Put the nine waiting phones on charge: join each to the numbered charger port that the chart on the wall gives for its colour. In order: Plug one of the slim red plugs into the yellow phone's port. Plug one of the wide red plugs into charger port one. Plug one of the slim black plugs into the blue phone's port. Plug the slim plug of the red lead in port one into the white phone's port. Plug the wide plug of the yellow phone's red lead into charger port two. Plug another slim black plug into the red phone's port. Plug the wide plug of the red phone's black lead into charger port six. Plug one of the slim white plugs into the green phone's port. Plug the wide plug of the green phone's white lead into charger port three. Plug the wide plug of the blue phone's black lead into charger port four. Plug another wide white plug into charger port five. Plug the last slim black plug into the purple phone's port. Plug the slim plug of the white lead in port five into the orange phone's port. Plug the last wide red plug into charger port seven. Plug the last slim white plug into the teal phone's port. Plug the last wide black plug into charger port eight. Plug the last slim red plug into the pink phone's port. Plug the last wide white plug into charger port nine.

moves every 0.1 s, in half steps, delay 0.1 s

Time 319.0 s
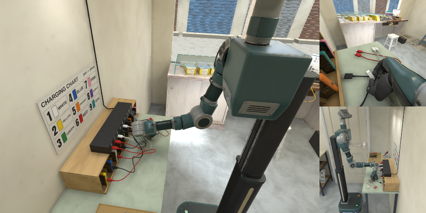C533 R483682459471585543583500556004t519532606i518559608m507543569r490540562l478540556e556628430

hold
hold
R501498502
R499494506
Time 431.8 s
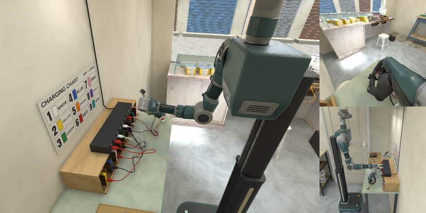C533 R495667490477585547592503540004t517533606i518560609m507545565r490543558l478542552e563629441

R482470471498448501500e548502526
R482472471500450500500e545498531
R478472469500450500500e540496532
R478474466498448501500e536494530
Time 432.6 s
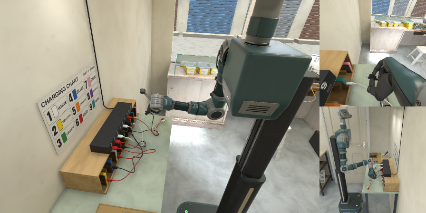C533 R486656477452586519542504591004t517533606i518559609m507545565r490543558l478542552e579628451

R465478459500452500500
R461480457499456498500
R458482457497470500500
R455484456498484501500
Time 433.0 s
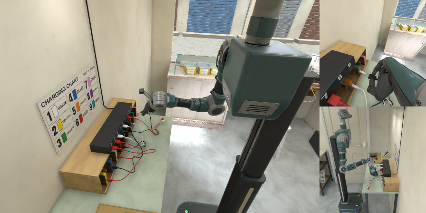C533 R478652469449586501510504599004t517533606i518559609m507545565r490543558l478542552e580626458

R459490464500494500500
R466494473500498500500
R482498486
hold
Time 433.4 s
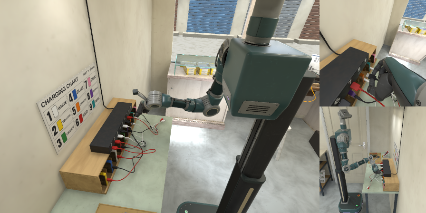C533 R469650462449586497503505600004t517533606i518559609m507545565r490543558l478542552e572627455

hold
hold
R502498499
hold
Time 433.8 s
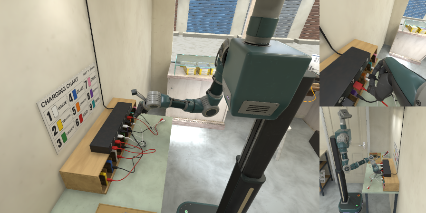C533 R469650461449586497503505600004t517533606i518559609m507545565r490543558l478542552e572627455

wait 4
R494500502e492496509
R489500506500502500500m500500499r500500499
R485500507t501505498i501493497l500500499
R487500503
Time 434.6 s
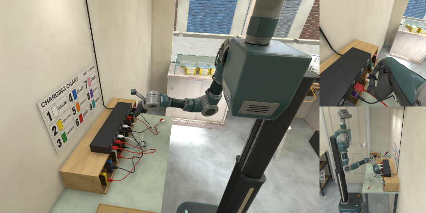C533 R467650462449586497503505600004t517533606i518559609m507545565r490543557l478542552e570627456

R492500499m500500499
hold
hold
hold
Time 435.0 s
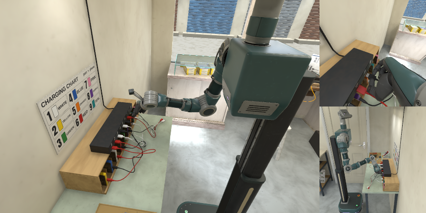C533 R465651463449586497504506600004t518533607i518559609m507545563r490543557l478542551e568627455

hold
hold
R499498498
R496496498
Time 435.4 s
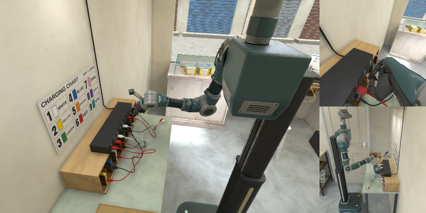C533 R465650463449586497504505600004t518533607i518559609m507545563r490543557l478542551e569627455

R493496498500502500500
R493498498
R493498498
R492498499r500501499
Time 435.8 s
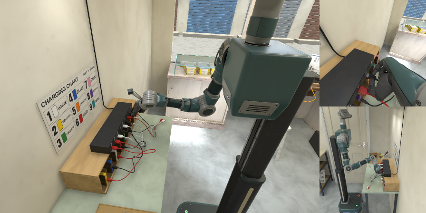C533 R464650463449586497505506600004t517533607i518559609m507545563r490543557l478542551e567627455

R490498500t501507497i502492496
R490498500t502508496i502491495
Rt502509496i502490495
R493498498t503510495i502489494
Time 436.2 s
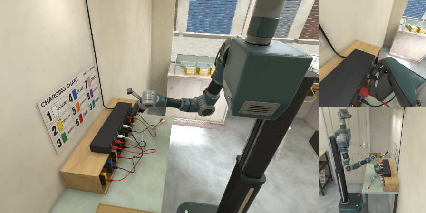C533 R463650463449586498505505600004t516533607i519559609m507545563r490543556l478542551e566627454

Ri502488494
hold
Rt503510495
hold
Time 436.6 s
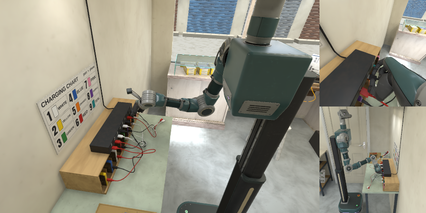C533 R463650463449586498505506600004t516533606i519559609m507545563r490543556l478542551e565626454

hold
hold
R493502495501506502500t503512494i502486492
R492502493501510502500t504518490i503481487
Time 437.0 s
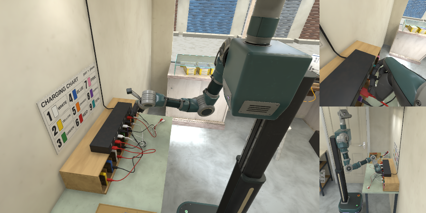C533 R463650463449586498505505600004t516533606i519559609m507545563r490543556l478542551e565626454

R488502491500512500500t505519489i504480486
R484502492500508500500
R481502492500504500500t505520489
R479502493
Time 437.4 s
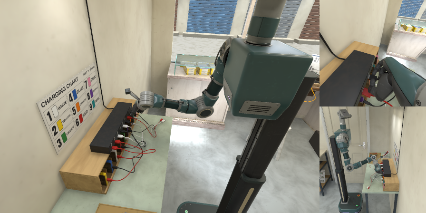C533 R462650463449586502512505599004t515533606i518559609m507545563r490543556l478542551e563627452

hold
R485504494500500500500
hold
hold
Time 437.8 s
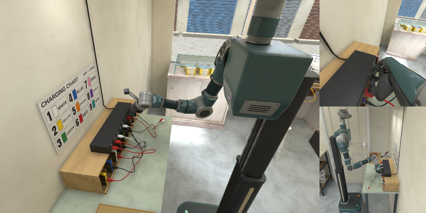C533 R461650463449586502513505599004t516533606i518560609m507545563r490543556l478542551e562627451

hold
R491502495
hold
hold
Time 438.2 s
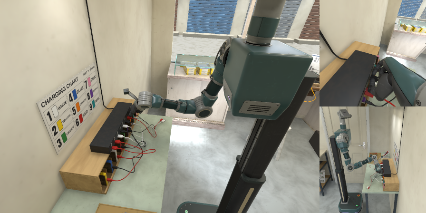C533 R461650463449586502513505599003t516534606i518559609m507545563r490543556l478542551e561627451

hold
hold
R499496496494504499500t503512494i503487492
R505492496490508500500t500502499i500497499
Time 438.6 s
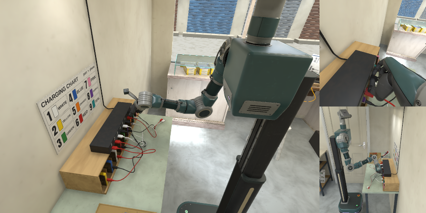C533 R461650463449586502513505599004t516534606i518559609m507545563r490543556l478542551e561627451

R512488496491508502500t499499500i499501500
R521488494496504501500t499498500i499502500
R532492492t500497500i500502499e522502508
R535498493t500496500i500502499
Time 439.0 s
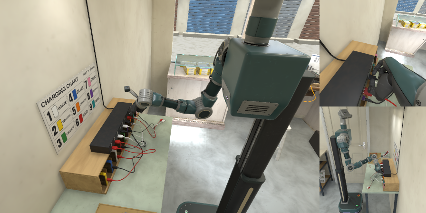C533 R463648462449586499517510598006t516532606i518561609m507545563r490543556l478542551e562627449

R522500495t500498500i499503500
R509500498i499503500m500499504r500498503l501498502
Rt501500500i500502499m500499507r500499503l501497503
Ri500500499m500499507r500498506l501499505
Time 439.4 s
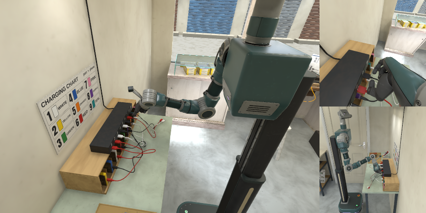C533 R467648462449586500517510598009t516530606i517565609m507544566r490542558l478540552e566628450

R506498501t501497500i500502499m500500506l500500504
R521494517t500492502i499507500m500500504l500500502
R540490537500502500500t498487501i499513500r500500502l500500502
R559496555498506501500t497486506i498516507r500500502
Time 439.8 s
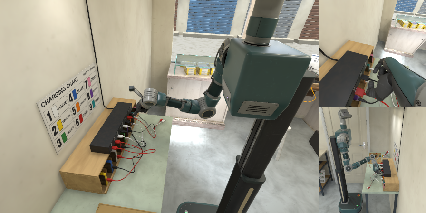C533 R469648464449586500517510598017t517525607i517569608m507543573r490541563l478539557e567628451

R571506564497514502500t497485512i498517515m500500501r500500502e569494530
R573516560497528505500t499488514i499508513r500500502l500500502e559498510
R565522553497544505500e537504486
R558528541497556505500t501497504i500501502l501500501e516510465
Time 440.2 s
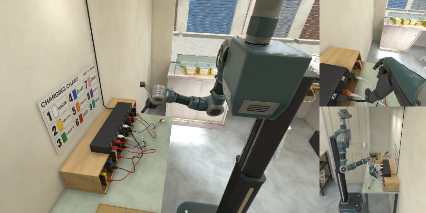C533 R483649477447585505530513594044t514507621i515587623m507543574r490541565l478539559e579627456

R553532535498560504500e502512460
R552534530500560503500t500499501e494512457
R548538528500560503500t500499500e487510457
R544540524498560504500e479508458
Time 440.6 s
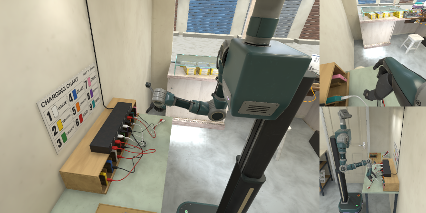C533 R493656485451584525565516574046t515505624i515589624m507543574r490541566l479539559e581629448

R539542517501558504500e473506460
R533542512500552503500e473504465
R523542507501542502500e473502473
R515540503501528502500e481502482
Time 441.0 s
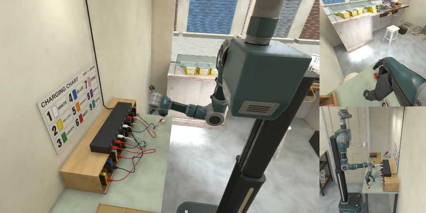C533 R501665490461583541588519544047t515504623i515589624m507543574r490541566l479539559e577631440

R510536497500516500500e489500489
R506520498500508500500
R503508498
hold
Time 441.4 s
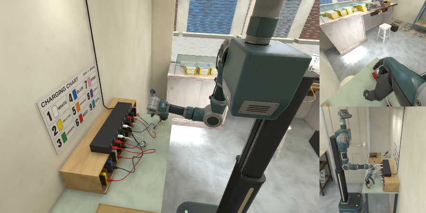C533 R503671490466582546592519534047t515504623i515589624m507543574r490541566l479539559e574631437

hold
R504512499498500501500
R507524499498502504500
R507526499497504505500
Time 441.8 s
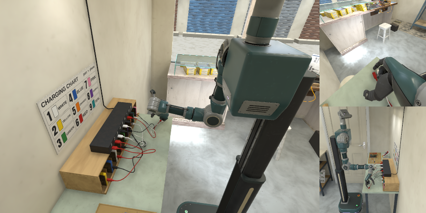C533 R503673490466582545592519534047t515504623i515589624m507543574r490541566l479539559e574631437

R503518498498504504500
R501508492500504503500
R500502487500504503500
R506498482500506500500
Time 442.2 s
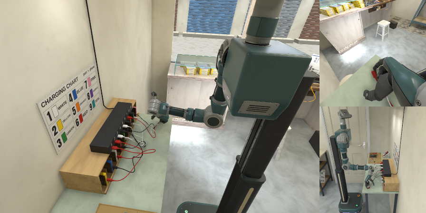C533 R503676490465582545592522531047t515504623i515589624m507543574r490541566l479539559e574631435

R518498481500506500500
R524498476500504500500
R525500477500506500500
R508500494500508500500
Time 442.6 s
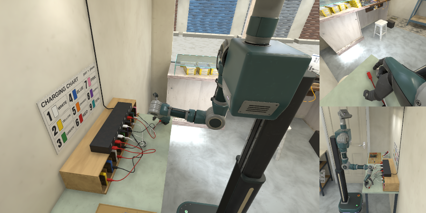C533 R507676486466582546593523528047t515504623i515589624m507543574r490541566l479539559e576631432

R485498517500512500500
R467498529500516500500
R459498532500520500500e433494522
R461498525500520500500e433492522
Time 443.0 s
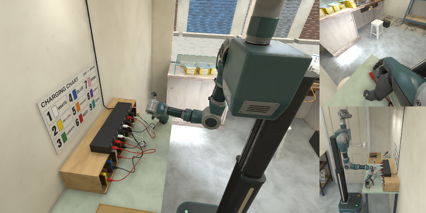C533 R503676489471582549596522519047t515504623i515589624m507543574r490541566l479539559e571631432

R465496517500520500500
R473498508500516500500
R480498503500512500500
R493498501500508500500
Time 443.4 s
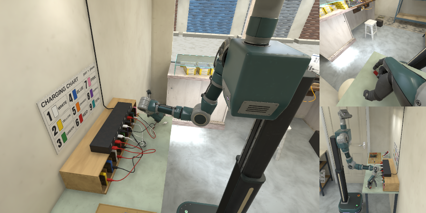C533 R497676493478582552597522506047t515504623i515589624m507543574r490541566l479539559e558629436

R506494501500506500500
R520488500495510491500
R530486499491518482500
R534502501487522477500e464488506
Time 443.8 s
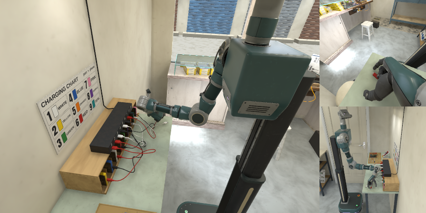C533 R499675494485584552598518499047t515504623i515589624m507543574r490541566l479539559e556628436

R537520502487522477500e463488501
R526520500492514483500e473490498
R512508499498506494500
hold
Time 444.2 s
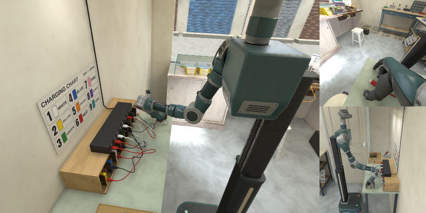C533 R505678494502588547599505486047t515504623i515589624m507543574r490541566l479539559e549626436

R503498498
hold
hold
R494498492497504500500t500503496i500495492
R489500486496508501500t500508489i501489484e471490492
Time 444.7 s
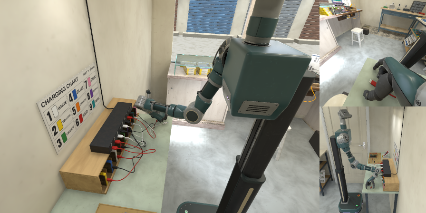C533 R505678494502588547599505486047t515504623i515589624m507543574r490541566l479539559e549626436

R486506483493510501500t501511484i502490485
R489512483493510501500t501511487i501491492
R494512492496508501500t501511493i501490498
R499514496t501510498i501495500e483494498
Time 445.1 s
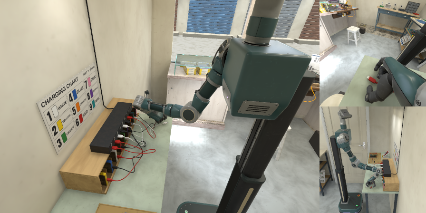C533 R502679491505590543598504480028t516516608i516576608m507543574r490541566l479539559e544624435

R502512499t501503500i501495500e488496497
R500510497500500500500i500497500
Rt500499500i500497500
R502502499t500503500
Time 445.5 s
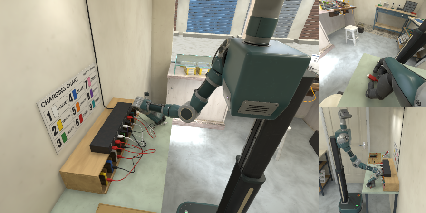C533 R502682491506591542597504478017t517523607i517568608m507543574r490541566l479539559e542623434

Rt500504500
Rt500502499i501497499m500500499
Rt500501500i500499500m499500500
R503500498t500502499i500498499
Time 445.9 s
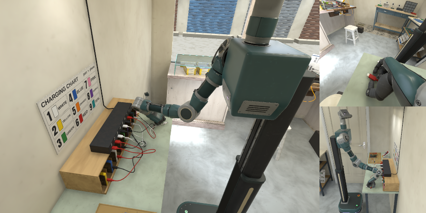C533 R502682491506591542597504478013t517526606i518565607m507543574r490541566l479539559e542623434

R500502497500500497500t500501500i499501500
R500502497
hold
Ri500501501
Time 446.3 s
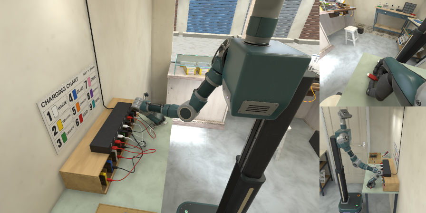C533 R502683491507591542597503478012t517528606i517566607m506543574r490541566l479539559e541623435

hold
Rt500502501i500498501
Rt500504500i500496500
R502502499t500504500i500495500
Rt500504500i500495500
Ri500495500
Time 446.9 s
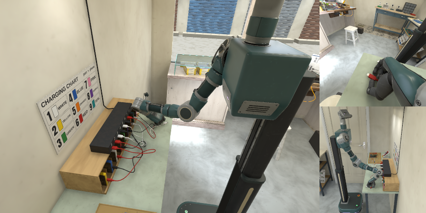C533 R502683491507591542597503478007t517531606i518563607m506543574r490541566l479539559e541623435

R500500497i500496501
Rt500502500i500496501
Rt500499500i500499500
Rt501502498i501496498m500500499
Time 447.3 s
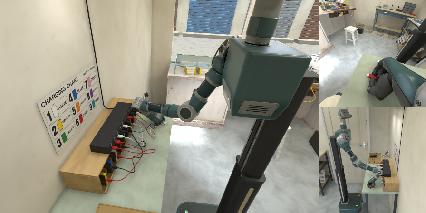C533 R502683491507591542597503478003t517533607i518559608m506543574r490541566l479539559e541623435

Rt501506497i501493497m501500497r500500497l500500497
Rt501508496i501492496
Rt501507497i501493497m500500497r500500497
R502492499m500500497r500500497l501501498
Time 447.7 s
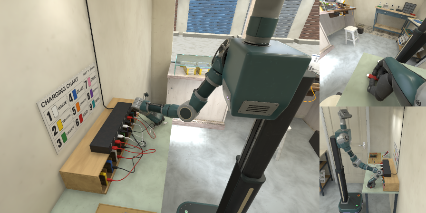C533 R502683491507591542597503478002t518534606i518557607m507543571r490541563l479539557e541623435

R502484499500498500500t501507497m500500497l501501498
R500478500500496500500t500506497i501494497m500500497r500500497l500501498
R502476499500494500500t500503498i501496498m500500497r500500497l500500498
R502474499500490500500t500503499m500500497l500500498
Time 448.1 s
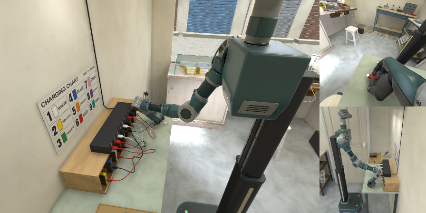C533 R502680491506591542598503479001t518534606i518558608m507543568r490541560l479540555e542623434

R500476497500488500500i501497498m500501498r499501498l500501498
R500484497500490500500
hold
R502498499
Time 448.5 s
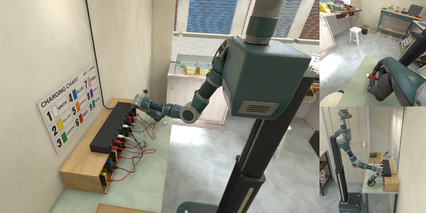C533 R501676491503591542599503486002t517534606i519558608m507544565r490541558l479541552e544624433

hold
hold
hold
R502488499500488500500
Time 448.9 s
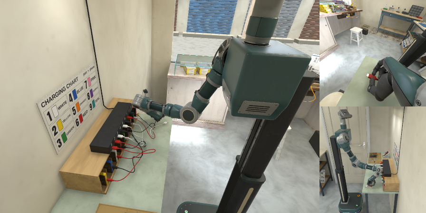C533 R501676491503591542599503487002t517534606i519558608m506544565r490542557l478541552e544624433

R498478501500472500500
R497470502500456500500
R495470504501448502500
R492474503497444512500
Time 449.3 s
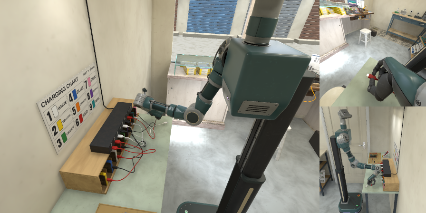C533 R500672492494591541600503508002t517534606i519558608m506544565r490542557l478541552e549626433

R491478505490442526500e580520508
R491480507483444534500e584516513
R492484509478446537500t501504498i500496498r500501500e584510533
R490488510473450537500i500495498r500501499e585502566
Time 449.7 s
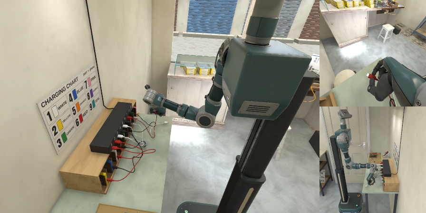C533 R497668493464590526587522545002t517534606i519558608m506544565r490542557l478541552e565630434

R489490511469452535500i500496498m500501499e586492596
R487492513462454533500i501495498e568484596
R487494513457454529500t501505497r500501499l500500499e545482574
R483494511453456527500t501506497i501494497m500500499e519484556
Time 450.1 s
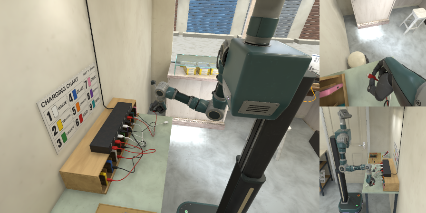C533 R493666494441580489560552561002t518534606i518557608m506545564r490542557l478542552e581629449

R480496510450458524500t501507497i501493497
R479498512448460521500i501493496
R477502513445462518500t501508496i502492496
R473504511441466513500
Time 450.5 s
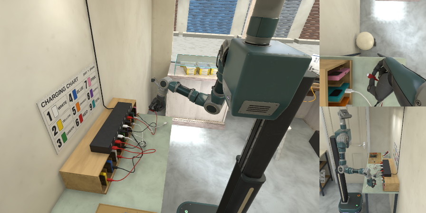C533 R489665495439559447532580551002t518534606i518557608m507545563r490543556l478542551e581626460

R470506511441472509500
R468506508444482506500
R467510503447492504500
R469512499458498502500t500507497i500494497
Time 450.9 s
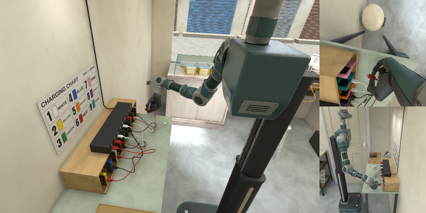C533 R483665496448527419520596519002t518534606i520557608m507545563r490543556l478542551e566620471

R470512498470500501500t501506497
R471512495t501505498i500495498
R472510497496502501500i501496498
R482508496t500504498i500496498m500500501r500500501l500500501
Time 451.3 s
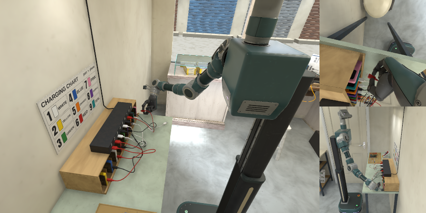C533 R476668496448511415519598501002t518534606i519557608m507545563r490543556l478542551e552613476

R495502497
R502498496502500499500m500500502r500499501l501500501
Ri501496498
hold
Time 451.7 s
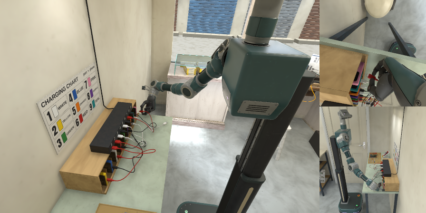C533 R474668496447511416519598501002t518534606i518557608m506545564r490542557l478542552e549611477

hold
Re500512503
Re506528501
Re508540501
